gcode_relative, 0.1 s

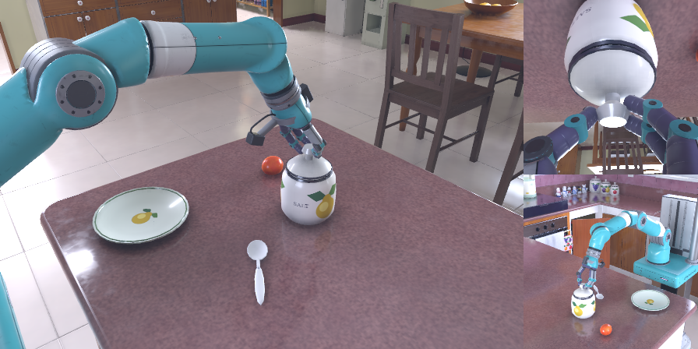R 690 6 142, 47 0 -88, 0 100 0, 20, tips 0 -17 122, 10 17 123, -10 17 123. Camera 219 -510 513, 49 70 -52, 81 -59 -2

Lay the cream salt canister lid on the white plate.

G91 G1 X0.0 Y0.0 Z0.0 A0.0 B0.0 C0.0 S5.0
